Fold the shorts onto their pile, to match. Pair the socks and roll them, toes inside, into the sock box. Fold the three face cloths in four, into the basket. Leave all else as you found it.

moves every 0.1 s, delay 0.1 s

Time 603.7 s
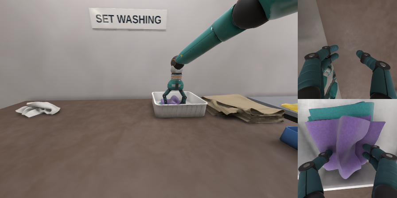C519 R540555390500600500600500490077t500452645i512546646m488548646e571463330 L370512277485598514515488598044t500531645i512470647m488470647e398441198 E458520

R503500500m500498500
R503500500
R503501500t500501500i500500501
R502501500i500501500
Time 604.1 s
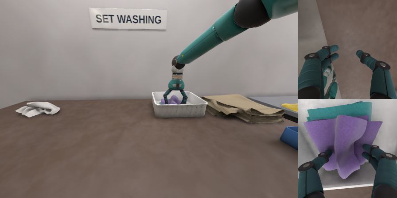C519 R541555390500600500600500491076t500453645i512545646m488546646e572463330 L370512277485598514515488598044t500531645i512470647m488470647e398441198 E458520

hold
hold
R500499500t500503500i500498500m500498500
R500497500t500505500i500496500m500496500
R499494500t500509500i500493500m500493500
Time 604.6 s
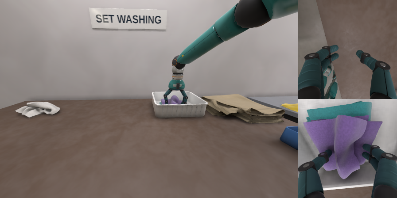C519 R541554389500600500600500490075t500453645i512545646m488545646e572462330 L370512277485598514515488598044t500531645i512470647m488470647e398441198 E458520

R498493500t500513500i500490500m500490500
R497494500t500513499i500490499m500490499
R497495501t500512499i500490499m500490499
R497497501t500510498i500490499m500490499
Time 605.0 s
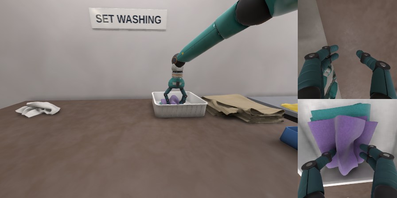C519 R540552389500600500600500490052t500466645i512535646m488535646e572461330 L370512277485598514515488598044t500531645i512470647m488470647e398441198 E458520

R497499500t500508499i500491500m500491500
R497500500t500495501i500502501m500502501
R497500500t500497502i500501501m500501501
R497501500t500496502i500503501
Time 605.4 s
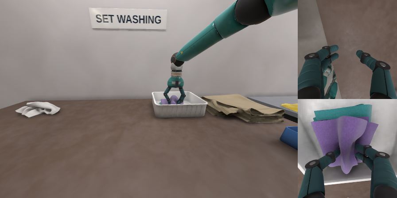C519 R539551390500600500600500490041t500471644i512529646m488529646e571461330 L370512277485598514515488598044t500531645i512470647m488470647e398441198 E458520

hold
hold
R500500500t500503500i500497500m500497500
Rt500505499i500496499
Rt500509498i500493499m500494499
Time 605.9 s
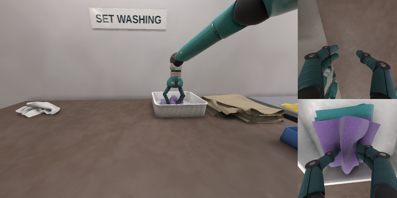C519 R538551390500600500600500490042t500470646i512529647m488529647e571461330 L370512277485598514515488598044t500531645i512470647m488470647e398441198 E458520

Rt500512497i500491498m500491498
hold
Rt500508498i500493499m500492499
Rt500505499i500494499m500494499
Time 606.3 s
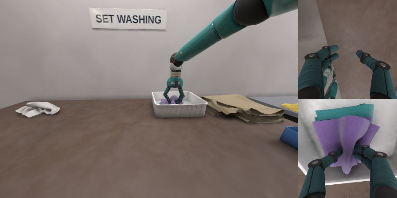C519 R538551390500600500600500490022t500482643i512521645m488521645e571461330 L370512277485598514515488598044t500531645i512470647m488470647e398441198 E458520

Rt500505499i500494499m500495499
Rt500505499i500495499m500496499
Ri500496500m500496500
Rt500504500i500496500m500496500
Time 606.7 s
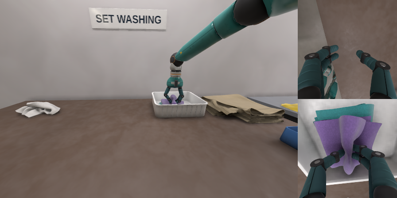C519 R538551390500600500600500490012t500486642i512515644m488516644e571461330 L370512277485598514515488598044t500531645i512470647m488470647e398441198 E458520

hold
Rt500505499i500495499m500496499
Rt500506498i500495499m500495499
Ri500495499
Rt500506498i500495499
hold
Ri500494498m500495499
Rt500507498
hold
R500499500
R500497500i500494498m500494498
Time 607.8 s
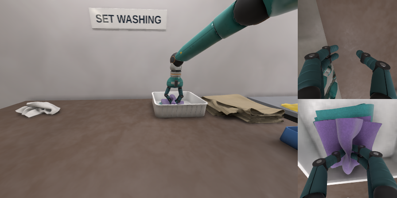C519 R538551390500600500600500490009t500488644i512514645m488514645e571461330 L370512277485598514515488598044t500531645i512470647m488470647e398441198 E458520

R501493500t500507497
R502489500
R503486500i500493498
R504487499
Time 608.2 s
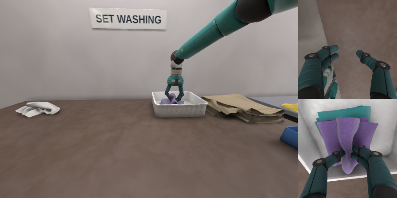C519 R539547390500600500600500490009t500488644i512514646m488513645e573459329 L370512277485598514515488598044t500531645i512470647m488470647e398441198 E458520

R505491499
R506494499
R508497499
R510499499
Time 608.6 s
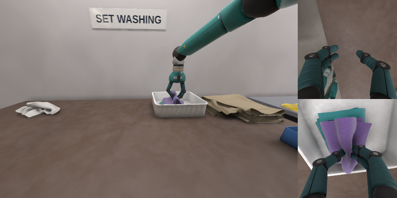C519 R542544389500600500600500490009t500487644i512513646m488513645e575457329 L370512277485598514515488598044t500531645i512470647m488470647e398441198 E458520

R513499500
R514499499
R514499499
R513499499
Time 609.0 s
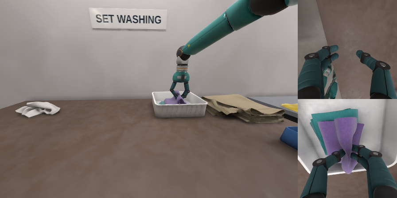C519 R548544389500600500600500490009t500487644i512513646m488513645e579456327 L370512277485598514515488598044t500531645i512470647m488470647e398441198 E458520

R511499499
R508500500
R505500500
hold
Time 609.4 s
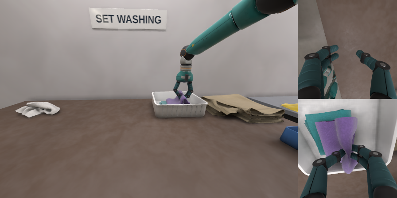C519 R551544388500600500600500490009t500487644i512513646m488513645e582456327 L370512277485598514515488598044t500531645i512470647m488470647e398441198 E458520

R501500500
hold
hold
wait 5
R500502500500500502500
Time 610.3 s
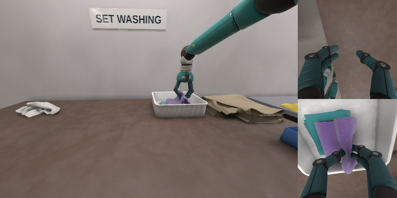C519 R552544388500600500600500490009t500487644i512513646m488513645e582456327 L370512277485598514515488598044t500531645i512470647m488470647e398441198 E458520

R500504500501500504500
R501506500501500504500
R501507499500500504500
R500508500500500505500
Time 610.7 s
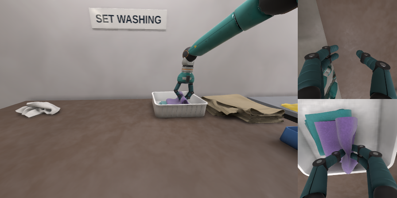C519 R552546388494600501599506490009t500487644i512513646m488513645e584457326 L370512277485598514515488598044t500531645i512470647m488470647e398441198 E458520

R499509500501500505500
R497508500501500505500t500508497
R497507500500500505500
R496506501500500505500
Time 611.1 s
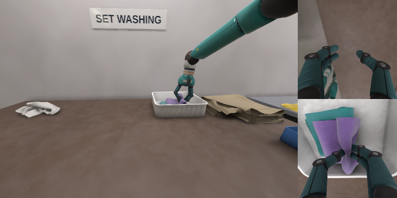C519 R551549388487599501599513490009t500487644i512513646m488513645e585459326 L370512277485598514515488598044t500531645i512470647m488470647e398441198 E458520

R494507501501500505500
R495505501501500505500
R497503500500500504500
Rt500506498i500496499m500496499
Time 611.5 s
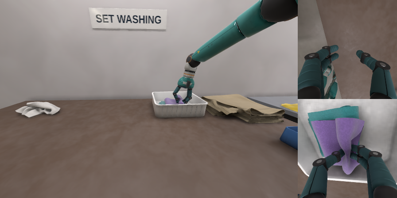C519 R549552389480598502598520491009t500487644i512513645m488513645e586461326 L370512277485598514515488598044t500531645i512470647m488470647e398441198 E458520

R499501500500500501500t500499500i500501500m500502501
R498501500t500495501i500504501m500505502
R497500500t500493501i500506501m500506501
R497500500t500492500i500508501m500508501
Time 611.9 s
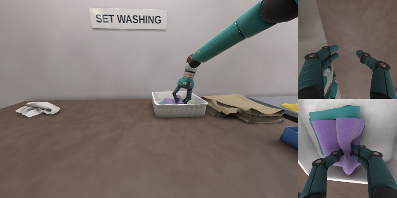C519 R548552389480598502597521491017t500482646i512516646m488516646e586461326 L370512277485598514515488598044t500531645i512470647m488470647e398441198 E458520

R497500500i500507501
R497500500t500495500i500506500m500508500
R497499500i500504500m500508500
R497499500t500496500i500504500m500509500
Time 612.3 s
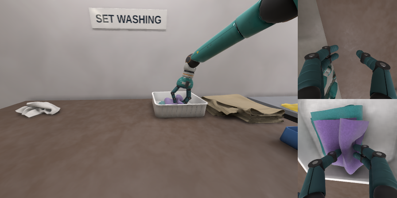C519 R546552389480598502597521491031t500476645i512523647m488524647e585461326 L370512277485598514515489598044t500531645i512470647m488470647e398441198 E458520

R497499501t500496500i500504500m500508500
R497499501t500496500i500504500
R497499500t500496500i500504500m500502500
R497500500t500496500i500504500
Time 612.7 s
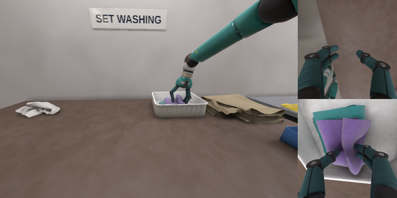C519 R545551389480598502597521491041t500471646i512528647m488531647e585461326 L370512277485598514515489598044t500531645i512470647m488470647e398441198 E458520

R497500501t500495500i500505500m500501500
R497500501t500495500i500505500m500502500
R497499500m500503500
R497499500t500495500i500505500m500505500
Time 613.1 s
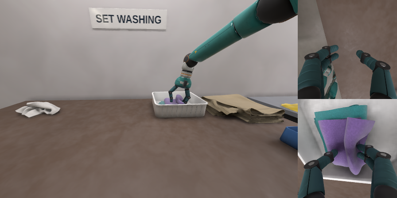C519 R544551389480598502597521491050t500466645i512533647m488533647e584461327 L370512277485598514515489598044t500531645i512470647m488470647e398441198 E458520

R497499500m500505500
R497500500t500495500i500505500m500507500
R497500500i500504500m500504500
Rm500501500
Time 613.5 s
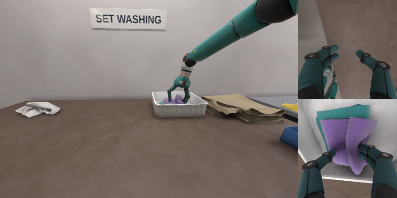C519 R543551389480598502597521491060t500461645i512538647m488540647e583461327 L370512277485598514515488598044t500531645i512470647m488470647e398441198 E458520

R499500501
Rt500499500
hold
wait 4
R500496500500499498500t500502500i500499500m500499500
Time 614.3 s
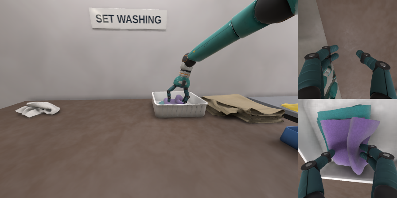C519 R542551389480598502597521491062t500460645i512539647m488539647e583461327 L370512277485598514515488598044t500531645i512470647m488470647e398441198 E458520

R499492500500498496500t500505500i500496500m500496500
R498488500500497496500t500501500i500499500m500499500
R498486500500497496500t500505500i500496500m500496500
R499487500500498495500t500502500m500497500
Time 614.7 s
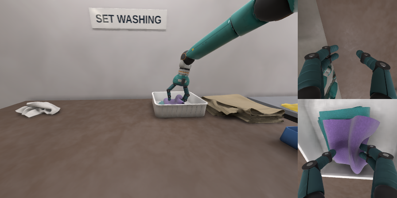C519 R542547389484599501599516494057t500463645i512537647m488538647e582459327 L370512277485598514515489598044t500531645i512470647m488470647e398441198 E458520

R498490501500498495500t500503500m500498500
R495495501500499496500t500507499i500494499m500495499e489495502
R493499501500500496500t500505500i500495500m500495500
R488500500499500496500i500495500m500495500
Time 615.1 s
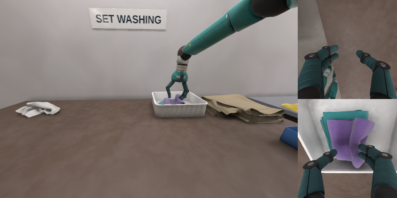C519 R541543390491600501599509496048t500468645i512533646m488534646e578457328 L370513277485598514515488598044t500531645i512470647m488470647e398441198 E458520

R486502499499500496500t500501500i500499500m500499500
R484501500500500497500t500505499i500496499m500496499
R484501500500500497500t500505500i500495500m500495500
R487501501500500496500
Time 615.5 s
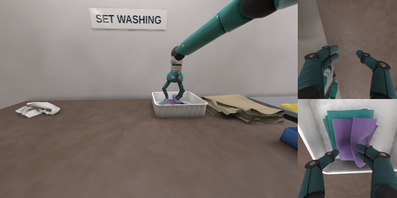C519 R535544390496600500600504496040t500472645i512529646m488530646e571458329 L370513277485598514515489598044t500531645i512470647m488470647e398441198 E458520

R490502501500500497500m500496501
R494505500500500498500t500501500i500499500m500499500
R497508500t500506499i500496499m500497499
R498512500t500499500i500499500m500499500
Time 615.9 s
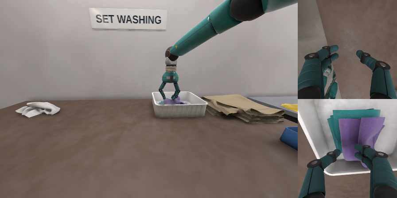C519 R531545390500600500600500496033t500475645i512525646m488526646e567459330 L370513277485598514515489598044t500531645i512470647m488470647e398441198 E458520

R499515500t500499500
R499517500m500500501
R499516500
R499513500m500499500
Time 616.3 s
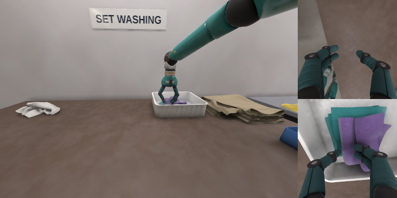C519 R530552390500600500600500496032t500475645i512524646m488525647e565464331 L370513277485598514515488598044t500531645i512470647m488470647e398441198 E458520

R500509500t500503500i500498500m500497500
R501505500
R502502500t500502500i500498500m500497500
R502501500m500499500
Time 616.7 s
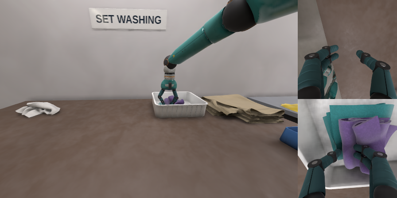C519 R531555390500600500600500496028t500477645i512522646m488522647e564465331 L370513277485598514515488598044t500531645i512470647m488470647e398441199 E458520

R502501500t500504499i500497500m500496499
R502502500t500504500i500496500m500495500
R503502499
R503501499t500503501i500497501m500496501
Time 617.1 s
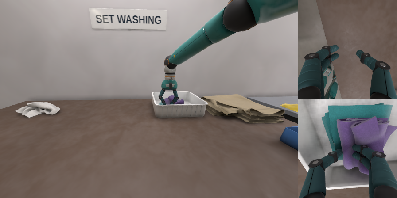C519 R531555390500600501600500496021t500480645i512519646m488519646e565465331 L370513277485598514515489598044t500531645i512470647m488470647e398441199 E458520

Rt500504501i500497501m500496501
R502501500i500496501m500495500
R503501500t500506500i500495500m500494500
Rt500507499i500494499m500494499
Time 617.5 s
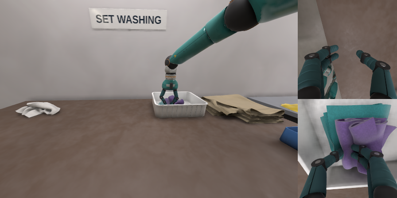C519 R532555390500600501600500496016t500482646i512516647m488515647e566465331 L370513277485598514515488598044t500531645i512470647m488470647e398441199 E458520

Ri500494499
Rt500505498m500496498
Rt500508496i500494498m500493497
Rt500511495i500492497m500490496
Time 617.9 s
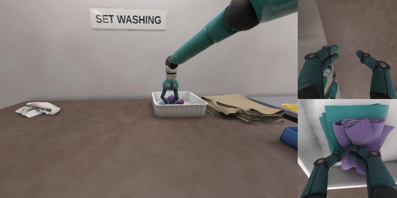C519 R533555390500600501600500496005t500489644i512511646m488511646e566465331 L370513277485598514515488598044t500531645i512470647m488470647e398441199 E458520

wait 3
R498499500
R496496500
R494494500
R493493500
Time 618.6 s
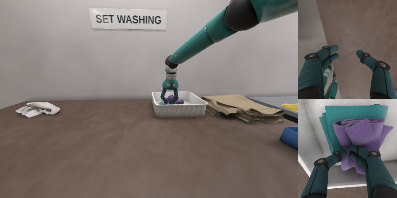C519 R532553390500600500600500496004t500490644i512511646m488510646e566464331 L370513277485598514515488598044t500531645i512470647m488470647e398441198 E458520

R492494500
R492496500
R492497500
R491498501
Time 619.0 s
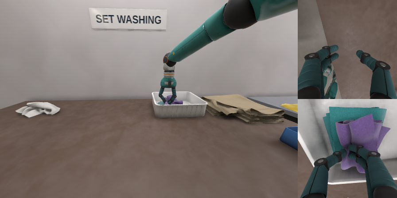C519 R529551390500600500600500496003t500490644i512510646m488510646e564463331 L370513277485598514515488598044t500531645i512470647m488470647e398441198 E458520

R492499501
R495500500
hold
hold
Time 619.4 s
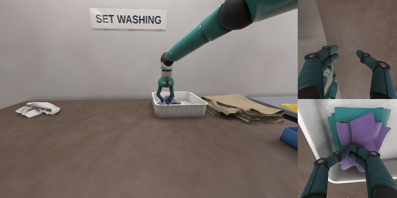C519 R526551390500600500600500496003t500490644i512510646m488510646e562464331 L370513277485598514515488598044t500531645i512470647m488470647e398441198 E458520

R500500500
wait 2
R499500500t500506498i500495498m500495498
R499501500t500499500i500501500m500501500
R498501500t500495501i500505501m500505501
R498502500t500494501i500506501m500506501
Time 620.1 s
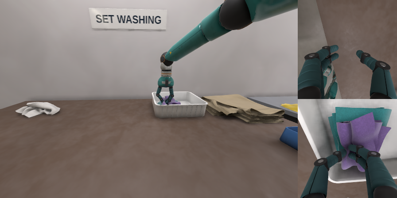C519 R526551390500600500600500496005t500489645i512511646m488511646e561464331 L370513277485598514515488598044t500531645i512470647m488470647e398441198 E458520

Rt500490500i500508500m500509500
R499501500t500495500i500504500m500504500
R499498500t500495500i500505500m500505500
R500495500t500497500i500504500m500504500
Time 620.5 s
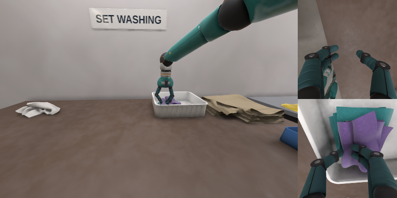C519 R525551390500600500600500496020t500480645i512517646m488518647e561464331 L370513277485598514515488598044t500531645i512470647m488470647e398441198 E458520

R500491500i500504500
R500489500t500497500i500504500m500504500
R500488500m500502500
R501488500t500498500m500502500
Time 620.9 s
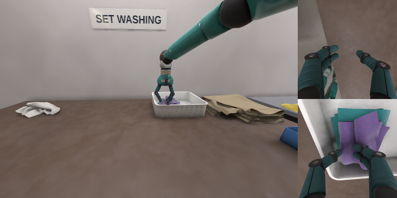C519 R525547390500600501600500496028t500477645i512522646m488522647e562461331 L370513277485598514515488598044t500531645i512470647m488470647e398441198 E458520

R504489500i500501500
R508490500t500498500i500502500m500502500
R513490500
R518490501t500498500i500502500m500502500
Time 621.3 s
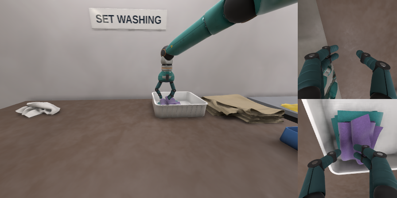C519 R527542390500600501600500496031t500475645i512524647m488524647e566458330 L370513277485598514515488598044t500531645i512470647m488470647e398441198 E458520

R520491501
R519492501i500501500
R515494501t500499500i500501500m500501500
R510496500
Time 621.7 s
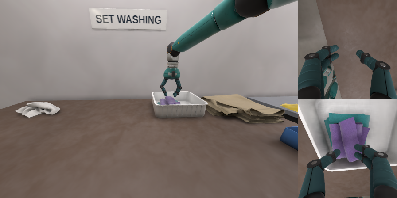C519 R535539391500600501600500496034t500474645i512525647m488525647e572456329 L370513277485598514515488598044t500531645i512470647m488470647e398441198 E458520

R505499500
Re498497500
R500500500
hold
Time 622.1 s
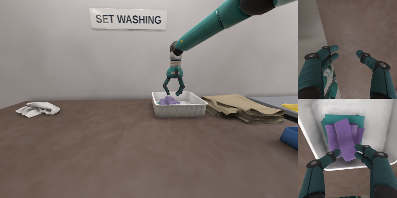C519 R537538391500600500600500496036t500473645i512526647m488526647e572455329 L370513277485598514515489598044t500531645i512470647m488470647e398441198 E458520

R500501500t500497500i500503500m500503500
R500505500
R500509500t500496500i500504500m500504500
R500512500t500496500i500504500m500504500
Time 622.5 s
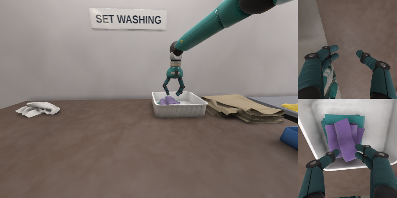C519 R537539391500600500600500496040t500471645i512528647m488528647e572456329 L370513277485598514515488598044t500531645i512470647m488470647e398441198 E458520

R500512499t500496500i500504500m500504500
R500511499t500495500i500505500m500505500
R500511500
R501512500t500495500i500505500m500505500
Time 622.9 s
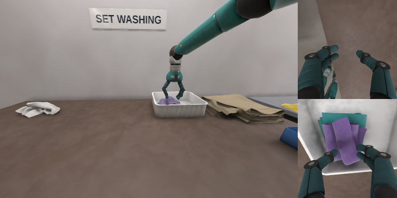C519 R537544390500600500600500496050t500466645i512533647m488533647e571458329 L370513277485598514515488598044t500531645i512470647m488470647e398441198 E458520

R501512500
R500511500t500494500i500506500m500506500
R500512500t500497500i500504500m500504500
R500512500t500494500i500506500m500506500
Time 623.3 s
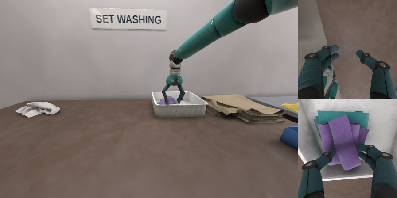C519 R537549390500600500600500496060t500461645i512538647m488538647e570461330 L370513277485598514515488598044t500531645i512470647m488470647e398441198 E458520

R501511500
R501506500
R500502500
hold
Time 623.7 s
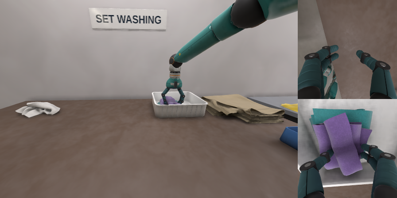C519 R538553390500600500600500496069t500456645i512542647m488542647e570463330 L370513277485598514515488598044t500531645i512470647m488470647e398441198 E458520

hold
Rt500506500i500496500m500496500
Rt500511499i500492499m500492499
Rt500515498i500489499m500489499
Rt500514498i500489499m500489499
